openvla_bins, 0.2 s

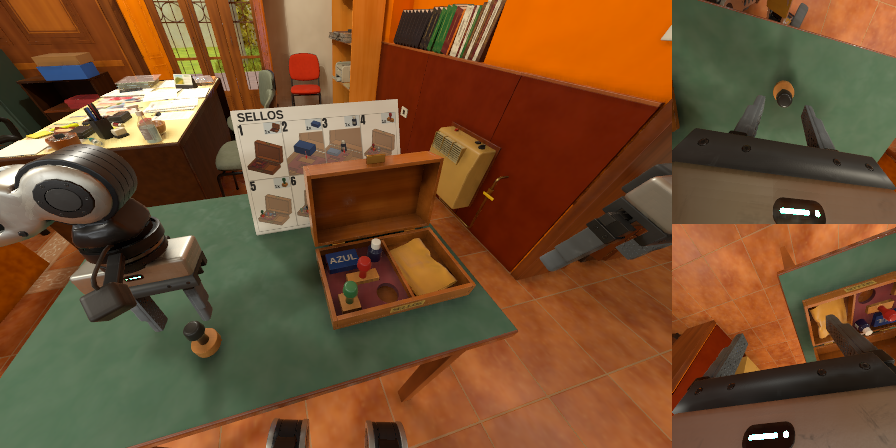R 335 39 290, -4 57 82, -99 11 -12, 110. L -225 134 327, 4 82 57, -97 17 -17, 52. Base. Camera 428, 0 -73 -68

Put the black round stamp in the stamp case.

128 128 128 128 128 128 255 128 135 133 126 127 127 121 128 128 128
